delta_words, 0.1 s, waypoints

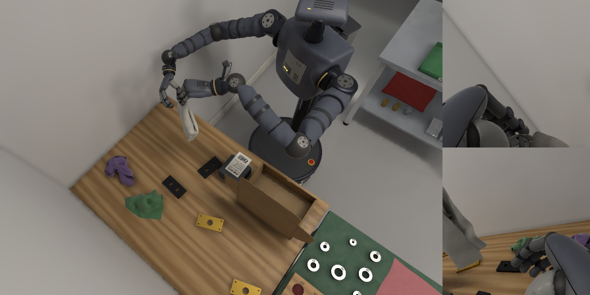R -264 1140 814, 54 52 -66, -70 -17 -70, 50, tips 15 14 125, 21 79 125, 4 80 125, -12 80 121, -27 82 109. L -195 928 683, -64 77 -2, 77 64 2, 0, tips 14 -38 125, 23 -52 126, 3 -51 126, -13 -47 122, -28 -49 110. Base. Camera 1386, -4 89 44, 100 5 0

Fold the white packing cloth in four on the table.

R left 5 up 5 near 15 tipnear 2 cw 6 tipright 9 close 1t500500500i500500500m500500500r500500500l500500500 L away 1 tipaway 0 open 1t504468485i497518492m502509495r500499500l500499500 B500500500
